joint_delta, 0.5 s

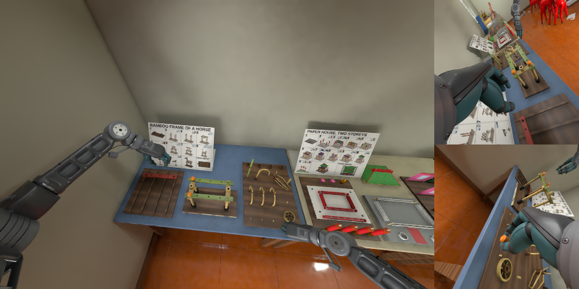R joints 10 72 -50 104 98 -27 -87, 400 -315 65, 32 -5 -95, 13 99 0, 5, tips 15 32 124, 16 61 125, 6 44 69, -10 42 61. L joints 65 53 -66 75 109 -76 -71, 579 307 282, 0 1 -100, -10 100 1, 36, tips 15 -21 125, 24 -72 125, 6 -72 125, -10 -40 66. Torso joints 445. Base. Camera 237 7 856, 64 6 -76, 9 -100 0

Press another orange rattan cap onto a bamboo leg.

R541520522546503441620495t502504499i500496499m500500500r500500500 L500500500500500500500499t500500500i500500500m500500500r500500499
